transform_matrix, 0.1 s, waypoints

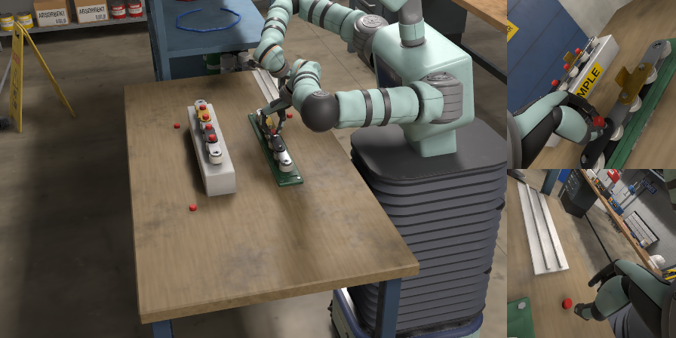R 335 -286 73, 0 0 -100, -86 -51 0, 22, tips 13 15 104, 13 64 105, 5 37 62. L 436 -69 75, -4 1 -100, -97 25 4, 8, tips 13 -30 104, 20 -54 105, 5 -47 106. Base. Camera 771 1465 936, -15 -83 -53, -98 20 -4
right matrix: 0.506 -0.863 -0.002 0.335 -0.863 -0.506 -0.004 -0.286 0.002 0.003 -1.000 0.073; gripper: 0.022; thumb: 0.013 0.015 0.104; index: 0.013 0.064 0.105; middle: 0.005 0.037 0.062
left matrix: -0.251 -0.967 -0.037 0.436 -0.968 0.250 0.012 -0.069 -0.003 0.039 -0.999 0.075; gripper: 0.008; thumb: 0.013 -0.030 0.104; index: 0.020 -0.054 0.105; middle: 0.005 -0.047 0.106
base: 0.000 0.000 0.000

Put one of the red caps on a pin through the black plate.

right matrix: 0.498 -0.867 -0.003 0.336 -0.867 -0.498 -0.005 -0.285 0.003 0.005 -1.000 0.073; gripper: 0.023; middle: 0.005 0.036 0.063
left matrix: -0.263 -0.953 -0.153 0.436 -0.963 0.249 0.100 -0.070 -0.057 0.174 -0.983 0.074; gripper: 0.000; thumb: 0.015 -0.039 0.100; index: 0.018 -0.044 0.101; middle: 0.005 -0.046 0.105
